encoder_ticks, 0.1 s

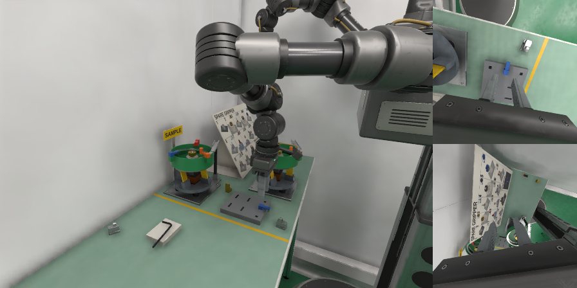R joints 138 16 -123 90 -74 46 37, 531 -180 443, 0 0 -100, -87 -50 0, 36. L joints 93 34 -120 134 -68 -18 8, 355 241 84, 0 0 -100, -3 100 0, 30. Torso joints 826. Base. Camera 179 844 442, 47 -82 -32, -86 -51 1
3621,2225,645,3069,1208,2572,2468,36,3101,2436,685,3578,1278,1843,2138,30,826,0,0,2048

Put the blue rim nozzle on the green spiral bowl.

3621,2225,645,3069,1208,2573,2468,36,3076,2442,680,3560,1286,1821,2119,30,826,0,0,2048
